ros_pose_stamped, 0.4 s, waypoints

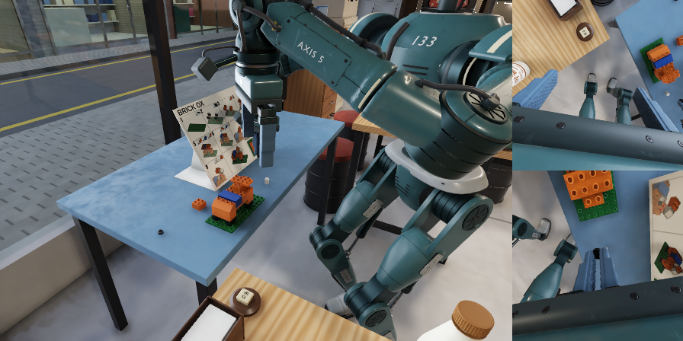R 405 -191 157, 0 0 -100, 69 -72 0, 8. L 512 169 359, 0 0 -100, 0 -100 0, 110. Base. Camera 634 619 575, -23 -84 -50, -97 26 0
right_pose: {position: {x: 0.4046, y: -0.1911, z: 0.1571}, orientation: {x: -0.929, y: -0.371, z: 0.002, w: 0.001}}
right_gripper: {position: 0.0083}
left_pose: {position: {x: 0.5119, y: 0.1688, z: 0.3587}, orientation: {x: -1.000, y: 0.000, z: 0.000, w: 0.000}}
left_gripper: {position: 0.1100}
base: {forward: 0.0000, left: 0.0000, turn_left: 0.000}

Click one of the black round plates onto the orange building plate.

right_pose: {position: {x: 0.4460, y: -0.1338, z: 0.1397}, orientation: {x: -0.926, y: -0.378, z: 0.000, w: 0.002}}
right_gripper: {position: 0.0000}
left_pose: {position: {x: 0.5121, y: 0.1689, z: 0.3591}, orientation: {x: -1.000, y: 0.000, z: 0.000, w: 0.000}}
base: {forward: 0.0000, left: -0.0001, turn_left: 0.000}
